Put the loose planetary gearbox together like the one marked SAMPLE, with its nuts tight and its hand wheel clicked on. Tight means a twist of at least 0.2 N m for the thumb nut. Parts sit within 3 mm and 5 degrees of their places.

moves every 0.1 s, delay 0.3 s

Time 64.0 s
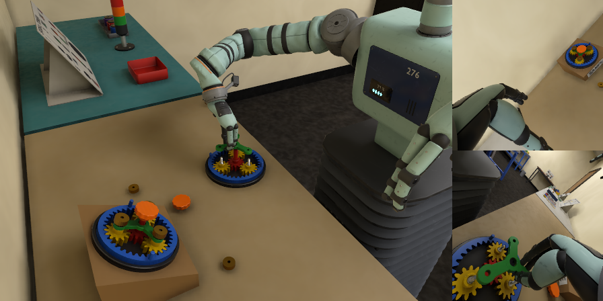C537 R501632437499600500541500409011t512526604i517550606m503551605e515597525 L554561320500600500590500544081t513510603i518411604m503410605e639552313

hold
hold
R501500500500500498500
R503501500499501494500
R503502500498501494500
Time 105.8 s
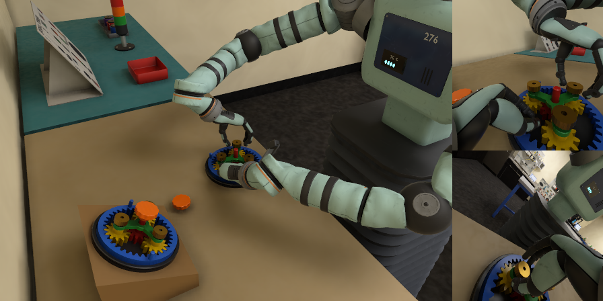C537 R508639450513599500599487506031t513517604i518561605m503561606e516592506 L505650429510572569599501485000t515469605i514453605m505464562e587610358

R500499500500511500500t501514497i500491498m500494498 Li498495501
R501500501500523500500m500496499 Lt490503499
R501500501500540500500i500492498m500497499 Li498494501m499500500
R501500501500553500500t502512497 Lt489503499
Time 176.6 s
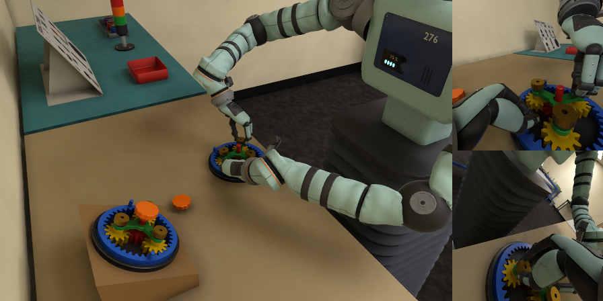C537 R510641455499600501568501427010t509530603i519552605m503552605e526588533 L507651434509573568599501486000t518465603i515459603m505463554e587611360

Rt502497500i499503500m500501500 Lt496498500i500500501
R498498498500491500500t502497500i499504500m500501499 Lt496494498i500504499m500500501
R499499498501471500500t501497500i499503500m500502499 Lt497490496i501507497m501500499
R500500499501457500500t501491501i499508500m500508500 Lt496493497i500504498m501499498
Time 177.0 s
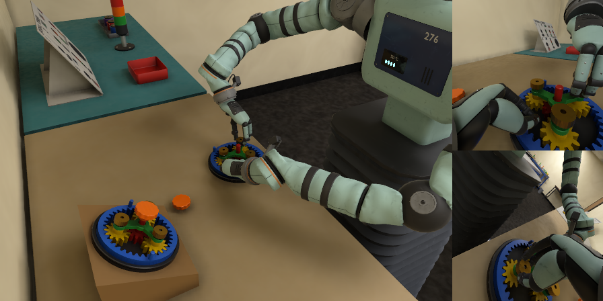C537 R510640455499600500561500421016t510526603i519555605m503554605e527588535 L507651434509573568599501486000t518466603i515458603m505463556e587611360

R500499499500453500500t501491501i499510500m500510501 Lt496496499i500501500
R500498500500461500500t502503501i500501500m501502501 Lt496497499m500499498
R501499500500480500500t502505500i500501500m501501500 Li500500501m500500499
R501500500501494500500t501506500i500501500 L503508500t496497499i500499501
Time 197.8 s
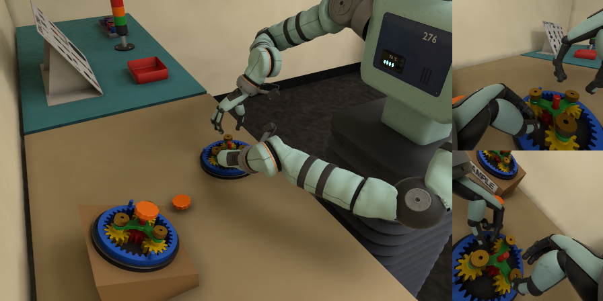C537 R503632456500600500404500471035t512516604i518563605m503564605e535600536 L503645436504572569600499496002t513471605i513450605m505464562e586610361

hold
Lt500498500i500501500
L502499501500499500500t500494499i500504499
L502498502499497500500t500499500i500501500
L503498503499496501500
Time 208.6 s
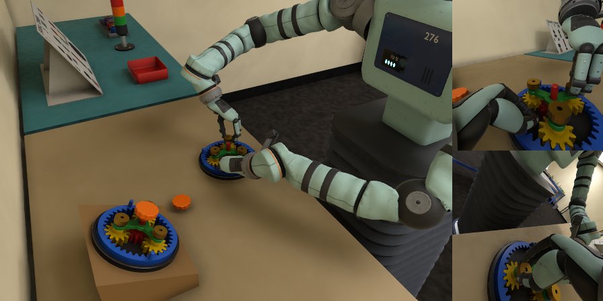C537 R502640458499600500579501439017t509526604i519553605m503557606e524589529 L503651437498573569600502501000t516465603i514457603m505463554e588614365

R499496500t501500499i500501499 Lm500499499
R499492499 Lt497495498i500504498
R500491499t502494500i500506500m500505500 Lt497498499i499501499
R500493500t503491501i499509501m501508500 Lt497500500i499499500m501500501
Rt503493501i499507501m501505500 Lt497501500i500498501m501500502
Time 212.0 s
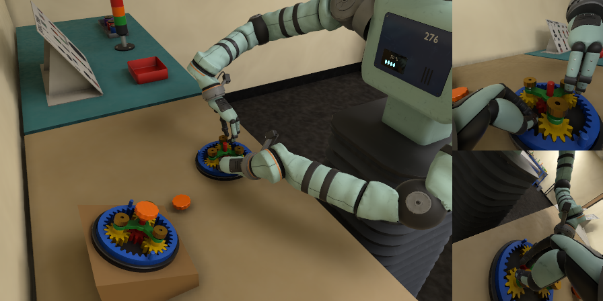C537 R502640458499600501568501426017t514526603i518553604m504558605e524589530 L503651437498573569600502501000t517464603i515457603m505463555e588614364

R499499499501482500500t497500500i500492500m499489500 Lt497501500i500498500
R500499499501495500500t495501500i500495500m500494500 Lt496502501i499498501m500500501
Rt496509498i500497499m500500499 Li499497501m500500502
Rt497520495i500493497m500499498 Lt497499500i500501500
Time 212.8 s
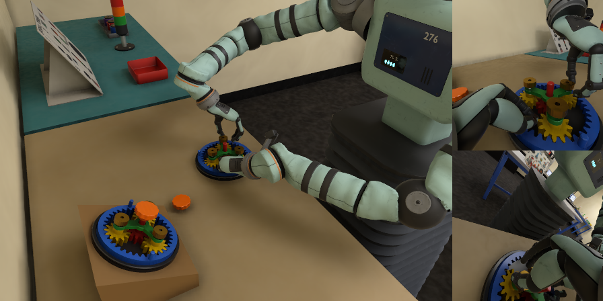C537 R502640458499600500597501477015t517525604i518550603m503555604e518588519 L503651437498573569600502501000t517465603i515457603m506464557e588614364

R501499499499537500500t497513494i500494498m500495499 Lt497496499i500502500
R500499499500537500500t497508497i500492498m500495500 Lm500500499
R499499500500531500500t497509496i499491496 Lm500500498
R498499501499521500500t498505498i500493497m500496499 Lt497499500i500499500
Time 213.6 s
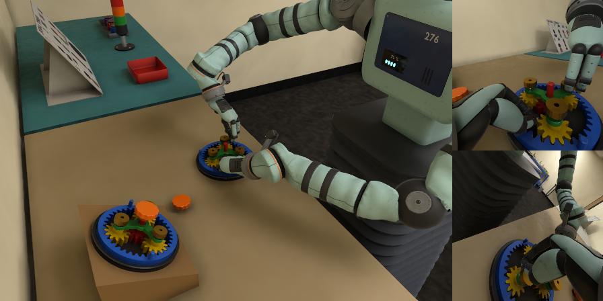C537 R502640458499600501559501419000t515545597i517546603m503551604e527589534 L503651437498572569600502501000t517464603i514458604m505463554e588614365

R500500500500469500500t498482501 Lt497498500i500502500m500500501
R500500500500457500500t499494500 Li500501500
R499499499501453500500t500500499 Lm500499499
R500499499501462500500t500512500i500494500m500494500 Lt496500500i499499501
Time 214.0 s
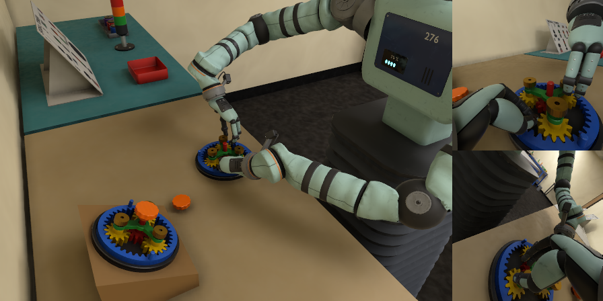C537 R502640458499600500568501426033t513517605i518562605m503563605e524589530 L503651437498572569600502501000t517464603i514457603m505464556e588614365

R500499500501482500500t500504500i500488500m500488500 Lt496501500i499498501m500500501
Rt498505499i500498499m500499499 L502508502t496502500i499497501m500500502
R501499499500499499500t498513497i500497498m500501498 Li499496501m500500503
Rt500523494i499493496m500500498 Lt496502501m500500503
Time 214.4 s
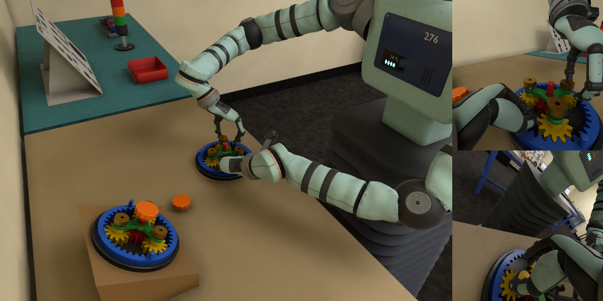C537 R502640458499600500596501473036t515514605i518562606m503562605e519588520 L503651437498572569600502501000t517465603i514458603m505463555e588614364

R502499499500500500500t500528491i499488496m500495498 Lt496501500i499497501m500500503
R502499498500506500500 Lt497497499i500501500m500499502
R501499498500518500500t499521492i500492498m500494499 L502508500m500499499
R501498498500529500500t498516494e512506520 Lt496495499i500502500
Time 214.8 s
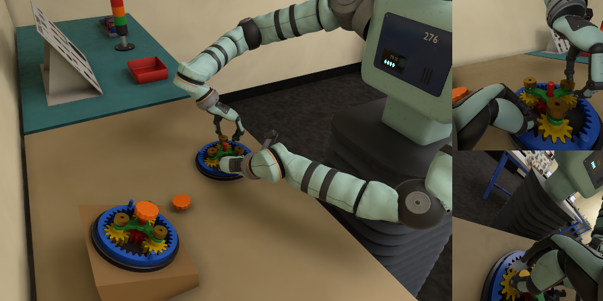C537 R502640458499600500597501477019t517523603i517551603m503557604e518587520 L503651437498572569600502501000t517465603i514458603m505464557e588614365

R501498498500538500500t498516494i500492498m501493499 Lm500500497
R501498498500538500500 Lt496497499
R500499498499531500500t499513494i499492497m500491497 L502509501t496500499i500499500m500499498
R500499498499520500500t499507497i499493497m500494498 L502509501t496501500i499498500m500499500
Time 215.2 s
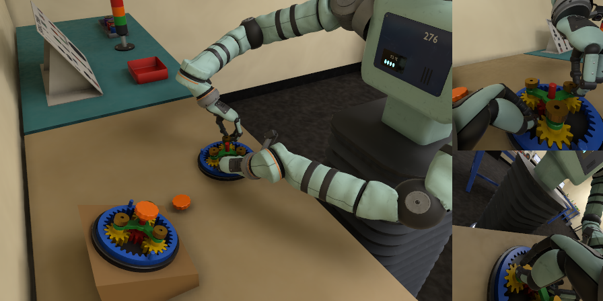C537 R502640458499600501585501447003t516534601i517545602m503554604e523589528 L503651437498573569600501501000t517465603i515459603m505463556e588614365

R499498499500509500500t498493503i500503501m500502500 Lt496502501i499497501m500500502
Rt498477507i501514503m500511502 Lt496506502i499494502m500501508
Rt498473507i501517503m500512502 Lt495507502i499493502m500501508
R500500500t497472506i501513501m500510501 Lt494508502i499492503m500500508
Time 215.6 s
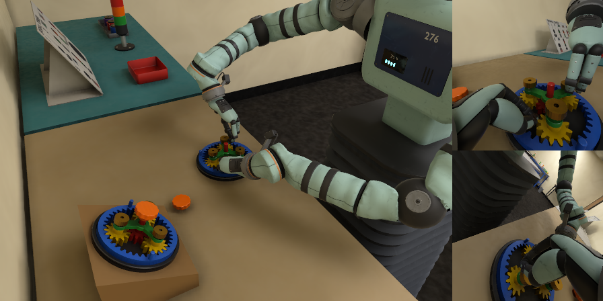C537 R502640458499600501558501419000t515544597i517545603m504550603e527590534 L503651437498572569600502501000t517464603i514457603m505463554e588614365

Rt497482502 Lt493509502i498491503m500498506
Rt499494500 Lt492510502i498491503m501497505
Rt499500500i500501500 Lt494509502i498490503
Rt500502500 Lt493510502i497489503
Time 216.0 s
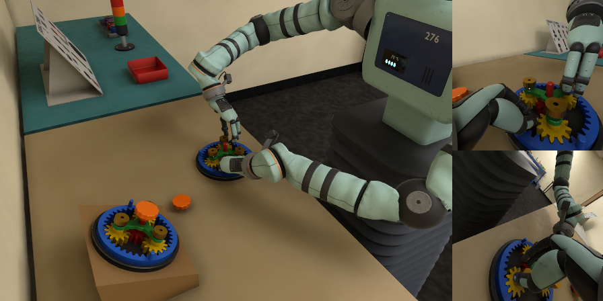C537 R502640458499600501557501418028t514520604i518561606m504561605e527589534 L503651437498573569600502501000t517464603i514456604m505465561e588614365

R499499500 Lt493511503i498488503
R497499500 Lt492512503i497488503
R496499500 Lt492513503i497487503
L501509500t491514503i497487503m500498502
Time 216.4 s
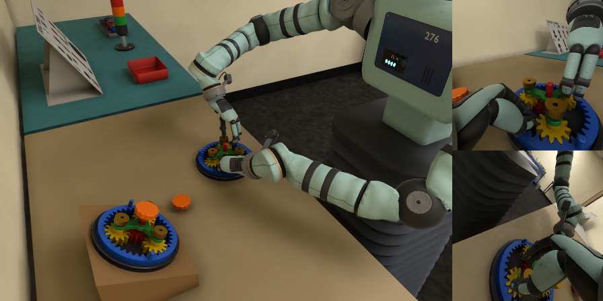C537 R503640458499600501557501418036t512515605i518563605m504563605e527590534 L503651437497573569600502501000t515464603i514456604m506464563e588614365

Lt491515502i497486502m500498501
Lt491515502i497486502
L502509500t490516502i497485502
L502508500t491515502i497488502
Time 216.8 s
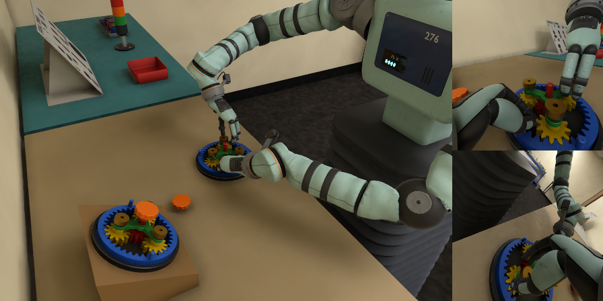C537 R502640458499600501557501418036t513515605i518563605m504563605e527589534 L503650437498572569600502501000t515465604i514455605m506463564e588614365

Lm499500500
Lt491516502i498488502
Lt492514502i498491502
R501498500 Lm500500499
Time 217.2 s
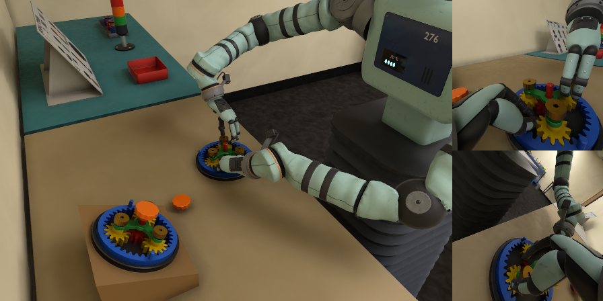C537 R501640458499600501557501418036t513515605i518563605m504563605e527589534 L503650437498572569600502501000t514466604i513452605m506462564e588614364

R501497500 Lt491514502
R501496500 Lt493511501i499495501m500501499
R500493500 Lt493507500i499499500
R500491500 Li499500500m500501499
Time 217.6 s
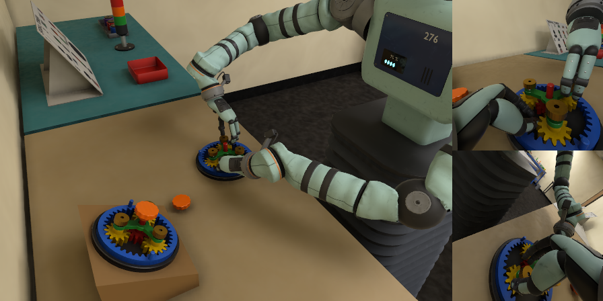C537 R502640458499600501557501418036t513515605i518563605m504563605e527589534 L503650437498572569600501501003t513471605i513448606m505462564e588614364

R500493501 Lt494504500i499502500
R500495501 Lt494502500i500503499
Lt494501500i500503499
Lt494500500i500504499
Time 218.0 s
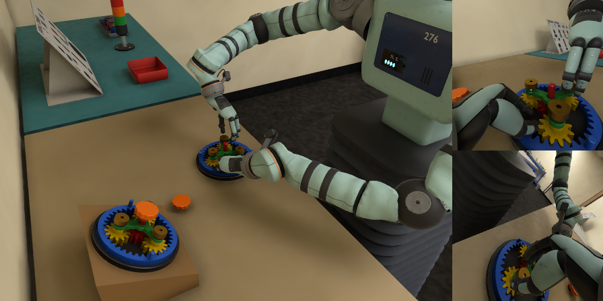C537 R502638458499600501557501418036t513515605i518563605m504563605e527588534 L503650437498572569600501501007t513474605i513447607m505463563e588613364

Li500505499
Lt494499500i500506499
Lt493499499i500507498
R500496500499497500500 Lt493498499
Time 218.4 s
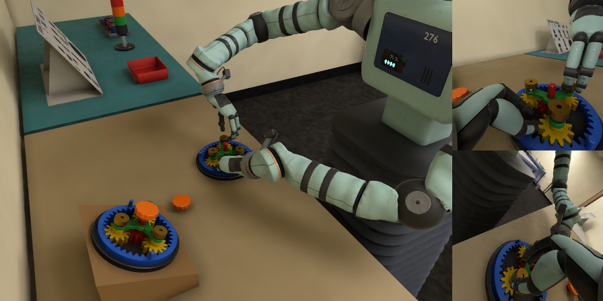C537 R502637458499600501557501418036t513515605i518563605m504563605e527587535 L503650437499572569600501501006t513473605i513447606m505463562e588613364

R499493500498492499500 Li500505498
R498494499497481497500 Lt493498499i500505499
R496497497497470496500 L502509501t493497499
R495499496496465495500
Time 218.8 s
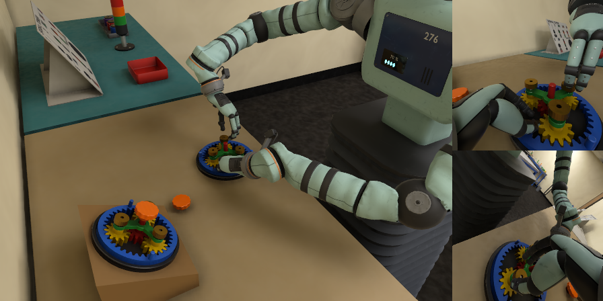C537 R502635458500600499562500422036t513515605i518563605m504563605e526587534 L503650437499572569600501501002t513472605i513451605m505463562e588613364

R494500496496464494500 Lt493496498
R495501497498471496500 Lt492496498i499502499
R497503498500480498500 Lt492495498m500501500
R499505499500489499500 Li499501499
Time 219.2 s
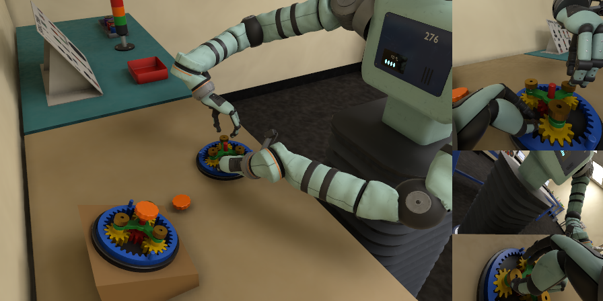C537 R500635457509599495592490461036t513515605i518563605m504563605e519587520 L503650437499572569600501501001t513472605i514453605m505463562e588613364

R500507499 Lt492495498
R500510500 Lt492495498i499501500
R499512500
R499508500 Lm500499500
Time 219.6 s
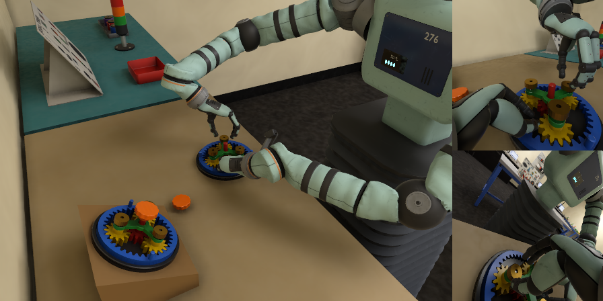C537 R499637456512599496597487480036t513515605i518563605m504563605e516587513 L503650437499572569600501501000t513470605i514453605m505464563e588613364

R500502500500500500500 Li499499500
Lt492497498
Li499498501
R499499500500502500500 Lt491497499
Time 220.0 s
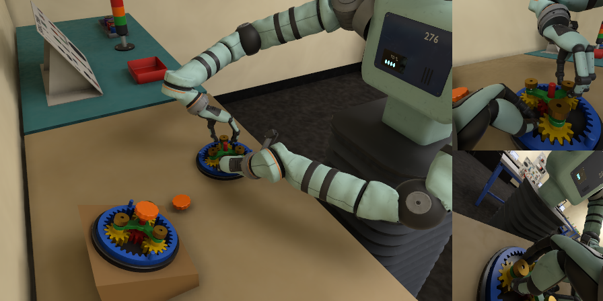C537 R499641456512599497597487479036t513515605i518563605m504563605e517589512 L503650437498572569600501501000t513469604i514454605m505464562e588614364

R500499502501518501500 Lt491498499i498497501
R501497504502537502500
R501492504502546503500 Lt491499499i498496501
R501488503502548503500
R500491502502548503500 Li498496501
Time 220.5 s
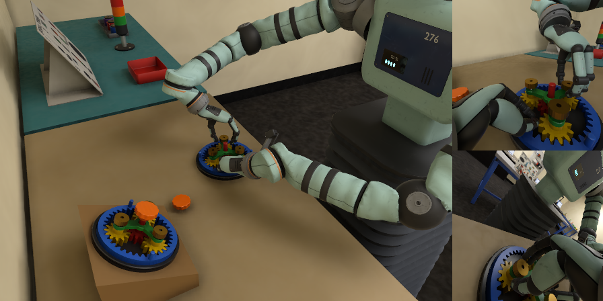C537 R499641456510599496591489461036t513515605i518563605m504563605e520590520 L503650437498572569600501501000t513468604i514454605m505463562e588614364

R500496500502549502500 Lt491500499i498495501
R500499499502549501500
R500500500502548501500e517491524 Lt491501499
R500505500503548500500 Lt494503500i499497500
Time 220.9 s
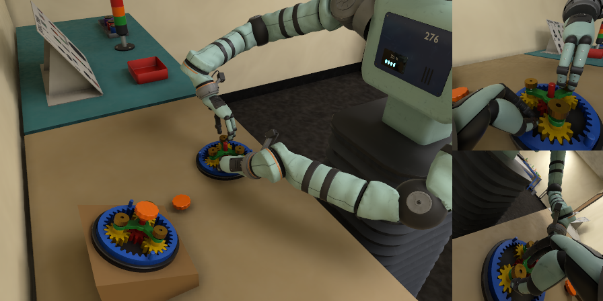C537 R499638457503600496551495414036t513515605i518563605m504563605e527589535 L503650437498572569600501501000t513468604i514454605m505463562e588614364

R500510500502546500500t500503500i500498500m500498500e512507508
R500507499501530500500t500508500i500492500m500493500 Lt495504501
R500502499t500512500i500488500m500488500 L501509501t495505501
Rt500506499i500497500m500498500 Lt495506502
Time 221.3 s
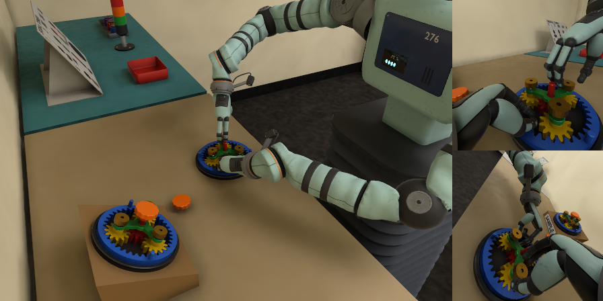C537 R499639458500600500479500402036t513515605i518563605m504563605e534585545 L503650437498572569600501501000t511466603i513451606m505463562e588613364

Rt501513496i499494498m500497498 Lt495507502m500501500
R500500501t502521491i499489495m500493496 Li499498501
R500500501500502500500t502517493i499490496m500493497 Lt495508502
R499499500500511501500t501514495
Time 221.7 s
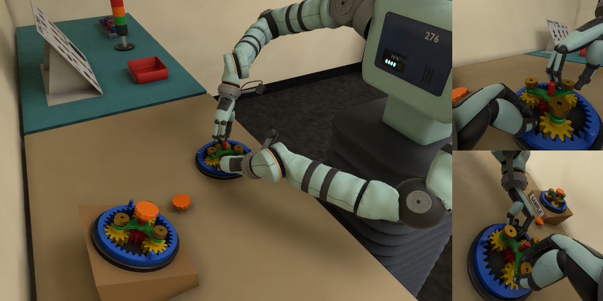C537 R499641457500600501455501411021t513523605i518555605m504558606e537588546 L503650437498572569600501501000t512466603i513451605m505463562e588613364

R499499500500523500500t501516494i500490496m500492497 Lt494509502
R499500501500533500500t501516494i500490497m500492498
R498499501500539501500t499510496i500494498m500493498 Lt493509501
R499499501500535501500t500515494i499491497m500491498 Lt494507501m501499500
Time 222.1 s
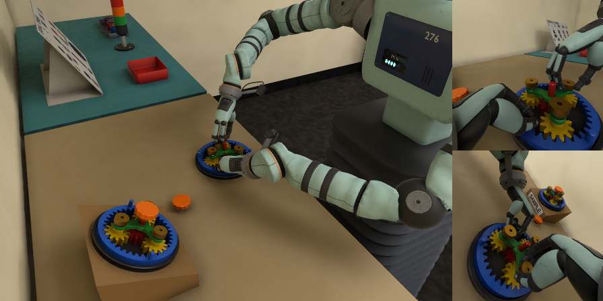C537 R499641458500600501448501414014t514529602i517552604m504557604e537589546 L503650437498572569600501501000t513468604i513452605m505464563e588613365

R499498501500527500500t500512495i499494498m501491498
R499497501500516500500t501504499i500499500m500496499 Lt493505500
Rt502499500i500502500m500499499
R500497502501501500500t502498500i500504501m499500499 Lt492504500
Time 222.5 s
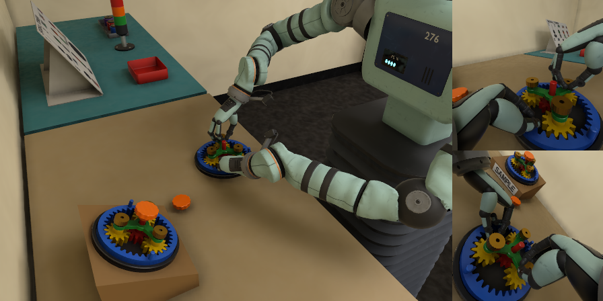C537 R499641457500600500410501456004t514535601i518545602m503558605e540602539 L503650437498572569600501501000t515470605i514452606m505464562e588613365

R499498503501498500500t501497500i500504500m499500499 Lt492504500
R499498502501482500500t500497500i500504500m499500499
R499499502501463500500t500492501i500507501m500503499 Lt491504499m499500500
R500499502500453499500t498486502i500513502m500505499
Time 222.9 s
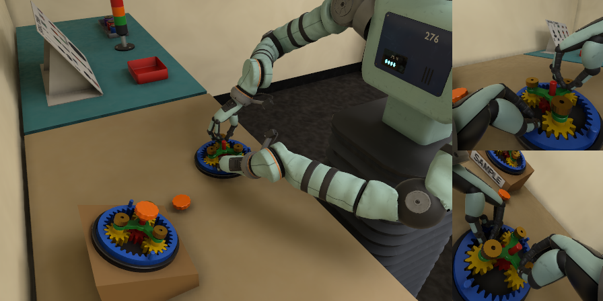C537 R499641457500600501407501464007t515534601i518547602m504561606e540603538 L503650437498572569600502501000t514471605i513452605m506463562e588613365

R500498501499454499500t496490503i500507503m501499500e492468513 Lm499500501
R499497499498471500500t497495502i500505502m500491501 Lt490503500
R500498499499489500500t499498501i500503501m500489501
R501499499t500500501i500499500 Li498496501
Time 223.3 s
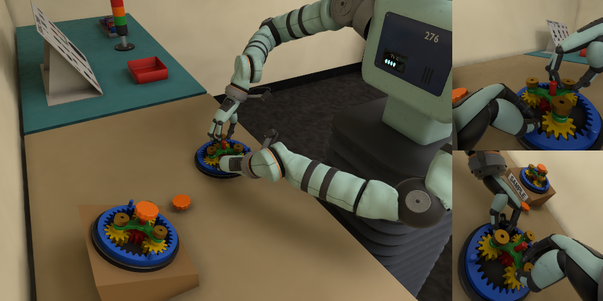C537 R499641458500600502439502421025t515524603i518557604m503565604e537589545 L503650437498572569600502501000t514471604i513453605m505463562e588613365

Rt501511498i500492499m500500499 Lt489502500
Rt502522493i500485496m500498497 Lt490502500m500500499
R500499500500501500500t503528489i499482494m501495497 Lt490502500
R500499499500510500500t501520492i499489496
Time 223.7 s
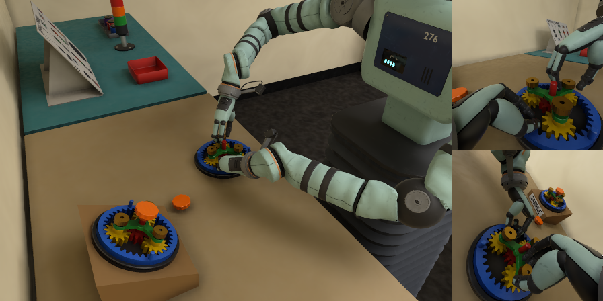C537 R499641458500600501454501411025t513520604i518560605m503556606e536588546 L503650437498572569600501501000t514470604i514452605m505463563e588613365

R499499499500522500500i500493497m501490496 Lt489502499
R498499500500533500500t499512495i500495498m500494498
R498499501500539501500t499511495i500492497m500491497
R499499502500536501500
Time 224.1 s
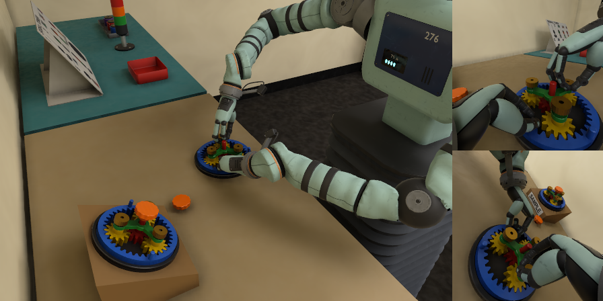C537 R499641457500600501444501417000t517540599i517545602m504557605e537590545 L503650437498572569600501501000t514469605i513451606m505463562e588613365

R499499503500528501500m499489497 Lt488503500
R500499503501516500500t498502499i499494497m499492497
R500499503501507500500t496487504i500505501m499499499 Li498497500
Rt495474506i500515502m500506500 Lt488503499
